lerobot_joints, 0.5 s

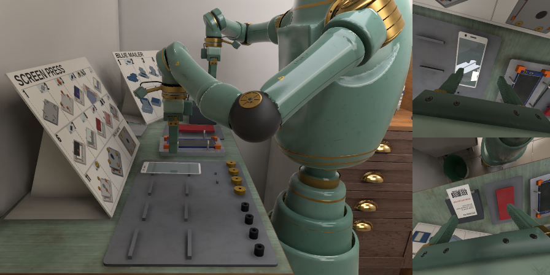R joints 79 75 -66 138 131 -119 102, 340 -300 182, 0 0 -100, 0 100 0, 110. L joints 58 25 -57 103 109 -138 -66, 462 117 69, 0 -1 -100, 1 -100 1, 77. Torso joints 302. Base. Camera 429 877 334, -6 -95 -31, -100 5 5
{"right_j1.pos": 79.0, "right_j2.pos": 75.3, "right_j3.pos": -66.3, "right_j4.pos": 137.6, "right_j5.pos": 130.8, "right_j6.pos": -119.4, "right_j7.pos": 101.9, "right_grip.pos": 100, "left_j1.pos": 58.4, "left_j2.pos": 25.2, "left_j3.pos": -57.2, "left_j4.pos": 102.9, "left_j5.pos": 108.8, "left_j6.pos": -137.7, "left_j7.pos": -65.7, "left_grip.pos": 70, "t1.pos": 302.1, "forward.pos": 0.0, "left.pos": 0.0, "turn_left.pos": 0.0}

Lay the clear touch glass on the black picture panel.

{"right_j1.pos": 79.0, "right_j2.pos": 75.2, "right_j3.pos": -66.3, "right_j4.pos": 137.6, "right_j5.pos": 130.8, "right_j6.pos": -119.5, "right_j7.pos": 102.0, "right_grip.pos": 100, "left_j1.pos": 51.9, "left_j2.pos": 27.7, "left_j3.pos": -52.6, "left_j4.pos": 100.6, "left_j5.pos": 100.3, "left_j6.pos": -133.6, "left_j7.pos": -77.1, "left_grip.pos": 72, "t1.pos": 302.1, "forward.pos": 0.1, "left.pos": 0.0, "turn_left.pos": 0.0}
